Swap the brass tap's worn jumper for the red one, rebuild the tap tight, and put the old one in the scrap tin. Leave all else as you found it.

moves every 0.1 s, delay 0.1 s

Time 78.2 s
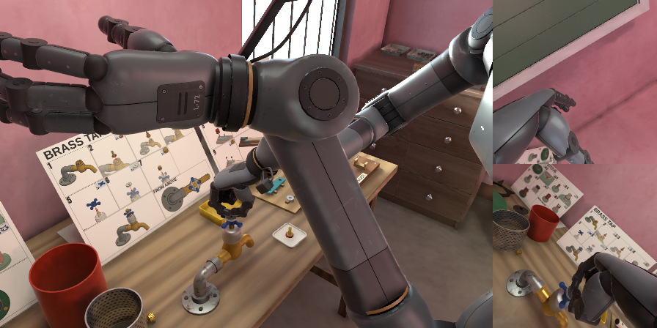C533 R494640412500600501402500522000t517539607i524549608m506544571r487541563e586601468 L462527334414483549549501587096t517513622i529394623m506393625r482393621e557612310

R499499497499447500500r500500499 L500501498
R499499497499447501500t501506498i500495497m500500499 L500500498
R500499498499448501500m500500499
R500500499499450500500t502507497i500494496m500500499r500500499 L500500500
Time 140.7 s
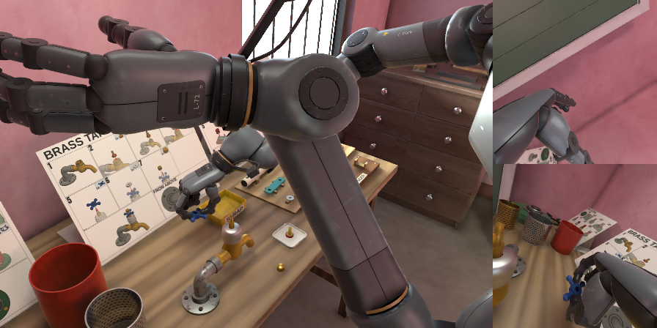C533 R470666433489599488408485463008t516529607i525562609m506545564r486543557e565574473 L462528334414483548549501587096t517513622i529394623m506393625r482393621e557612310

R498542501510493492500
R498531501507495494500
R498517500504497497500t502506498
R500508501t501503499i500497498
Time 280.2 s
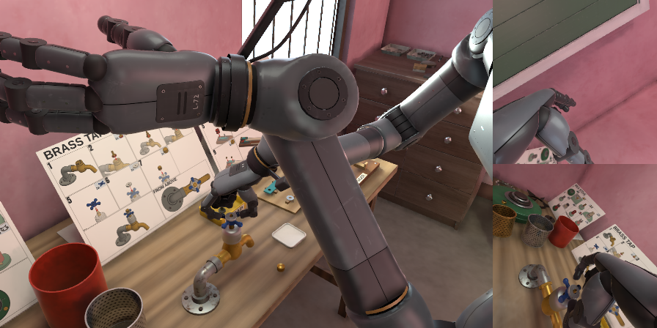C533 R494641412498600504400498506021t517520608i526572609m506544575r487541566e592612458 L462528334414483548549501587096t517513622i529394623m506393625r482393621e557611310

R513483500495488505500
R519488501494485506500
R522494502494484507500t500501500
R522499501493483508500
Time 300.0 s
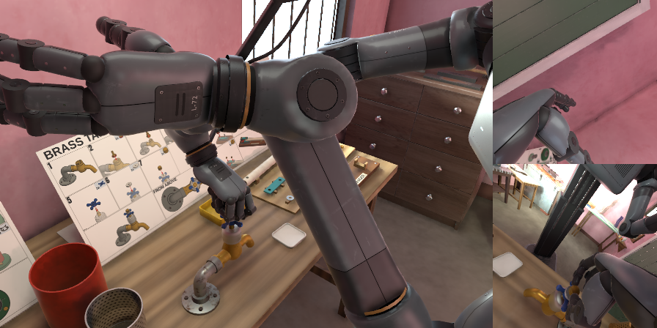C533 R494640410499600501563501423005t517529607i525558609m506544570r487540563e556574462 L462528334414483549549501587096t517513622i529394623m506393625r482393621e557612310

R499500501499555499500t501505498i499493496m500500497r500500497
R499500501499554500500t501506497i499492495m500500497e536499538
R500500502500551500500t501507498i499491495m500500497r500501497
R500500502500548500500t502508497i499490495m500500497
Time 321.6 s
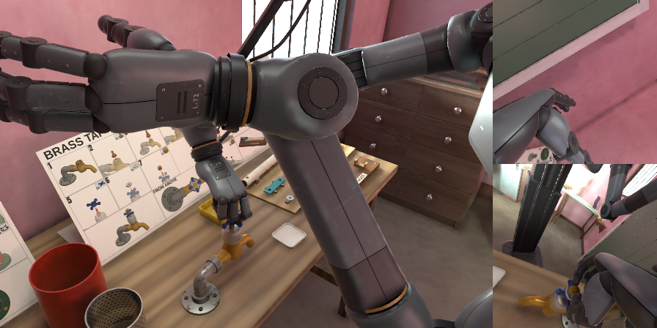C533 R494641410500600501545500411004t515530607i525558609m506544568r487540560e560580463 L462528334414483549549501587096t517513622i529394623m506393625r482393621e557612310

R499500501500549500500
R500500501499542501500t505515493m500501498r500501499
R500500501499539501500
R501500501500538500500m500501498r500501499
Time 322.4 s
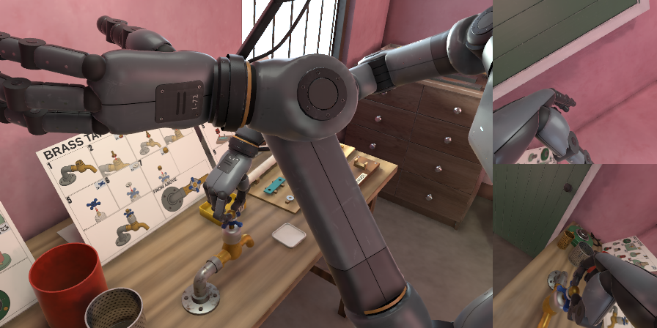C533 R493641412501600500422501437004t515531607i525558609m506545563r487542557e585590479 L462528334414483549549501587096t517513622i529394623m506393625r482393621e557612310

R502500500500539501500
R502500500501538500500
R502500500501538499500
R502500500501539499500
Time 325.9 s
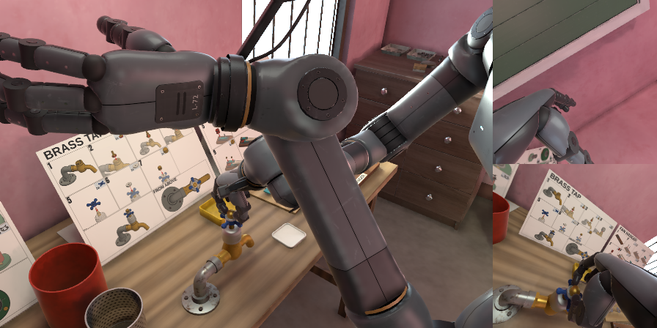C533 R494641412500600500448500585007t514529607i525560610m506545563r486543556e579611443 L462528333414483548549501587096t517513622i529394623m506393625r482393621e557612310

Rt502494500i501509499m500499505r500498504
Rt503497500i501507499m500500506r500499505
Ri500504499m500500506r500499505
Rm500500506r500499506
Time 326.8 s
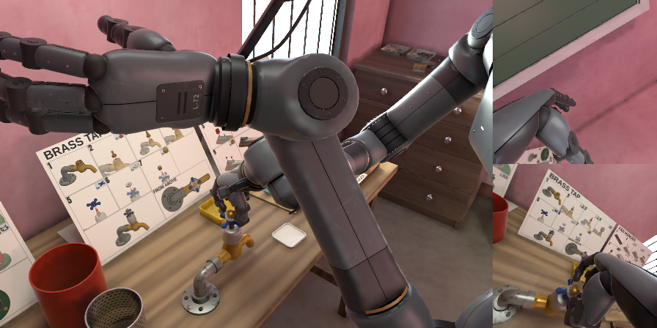C533 R495641412500600500449500586015t517524607i526568609m506543575r487540566e579611443 L462528334414483548549501587096t517513622i529394623m506393625r482393621e557612310

R500495500
R500488500t500499500i500501500
R502477501500497503500t500498500i500502500
R505467502501492507500t500499500i500501500
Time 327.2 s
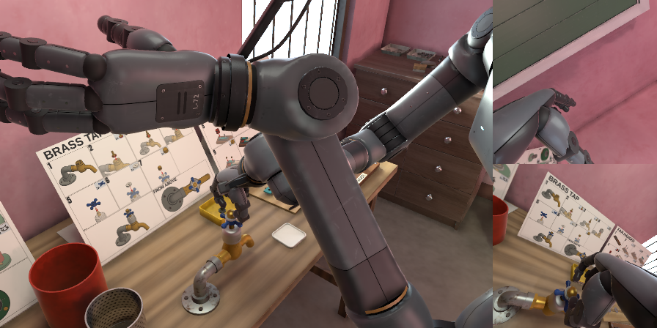C533 R495635412498600500447499585016t517524607i526569609m506544575r487540567e579611443 L462528333414483548549501587096t517513622i529394623m506393625r482393621e557612310

R510464503502489510500t501494500i501506500
R513466504502489511500t501492502i501507501e513498524
R517469506501489511500t500495500i500505500e517497527
R520472507501488511500t500495503i501504502
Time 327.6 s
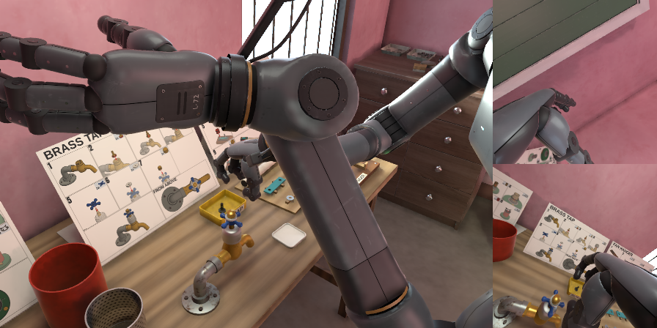C533 R498622413484599501436489576025t518517608i526575609m506544575r487540567e582610450 L462528333414483549549501587096t517513622i529394623m506393625r482393621e557612310

R523476508500488511500t500496502i501504502
R526480510500490510500t500491509i501509509
R523487509500492508500t500491510i501508510
R517496506500495505500i500505508
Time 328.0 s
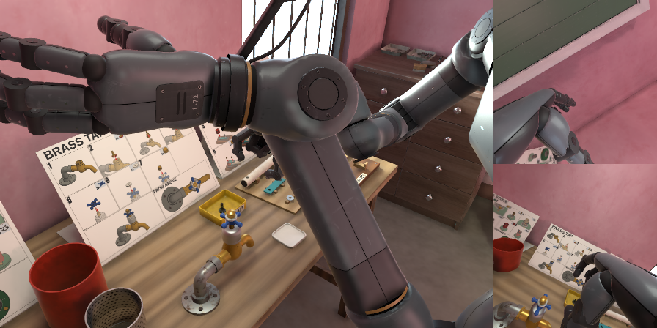C533 R508612417469595498427478565036t517510614i527583616m506544575r487540567e594609463 L462528334414483549549501587096t517513622i529394623m506393625r482393621e557611310

R509501503499497502500t500497504i500504504
Rt500499502i500502502
R500501500500500500500
hold
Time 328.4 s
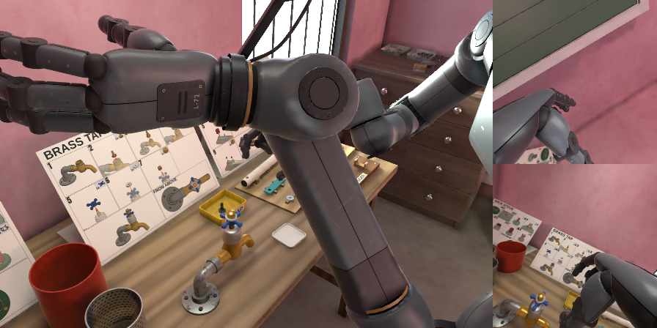C533 R511612418466594495425476562044t517505621i527588622m506544575r487540567e602609467 L462528334414483549549501587096t517513622i529394623m506393625r482393621e557611310

hold
hold
hold
hold
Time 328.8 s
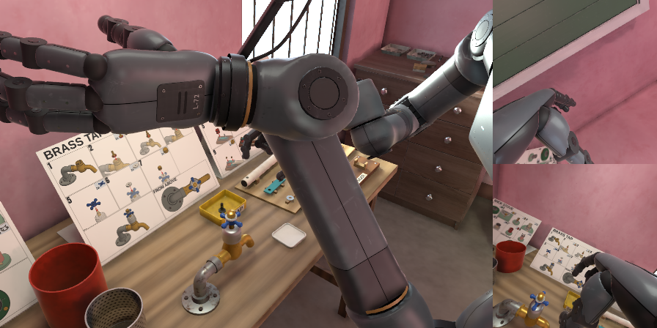C533 R511612418466594496425476562044t517505621i527588622m506544575r487540567e602609467 L462528334414483548549501587096t517513622i529394623m506393625r482393621e557611310

hold
hold
hold
hold
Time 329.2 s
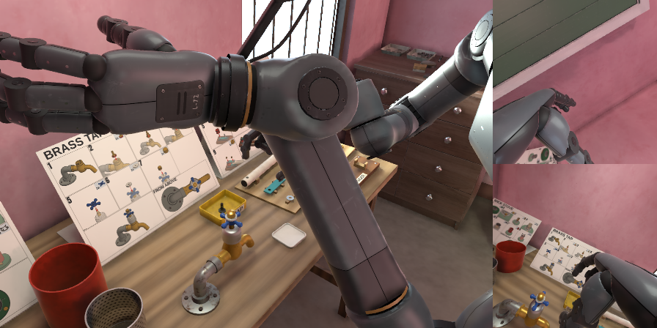C533 R511612418466594496425476562044t517505621i527588622m506544575r487540567e602609467 L462528334414483548549501587096t517513622i529394623m506393625r482393621e557611310

hold
hold
hold
hold
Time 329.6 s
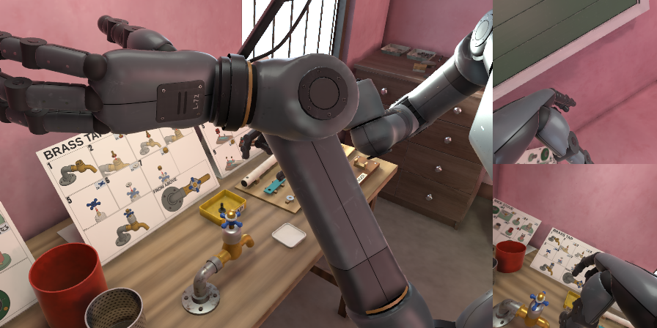C533 R511612418466594496425476562044t517505621i527588622m506544575r487540567e602609467 L462528334414483548549501587096t517513622i529394623m506393625r482393621e557611310

done
